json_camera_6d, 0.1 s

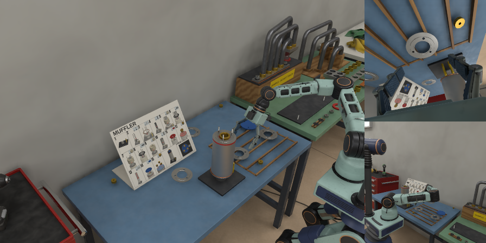R 312 102 1705, -42 87 27, 55 48 -69, 120. Base. Camera 1144, 0 -82 -57
{"arm": {"position": [0.312, 0.102, 1.705], "rotation": [0.724, 0.144, 0.674, 0.546, 0.477, -0.688], "gripper": 0.120}, "base": [0.000, 0.000, 0.000]}

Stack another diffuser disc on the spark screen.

{"arm": {"position": [0.310, 0.108, 1.708], "rotation": [0.727, 0.139, 0.673, 0.546, 0.478, -0.688], "gripper": 0.120}, "base": [0.000, 0.000, 0.000]}
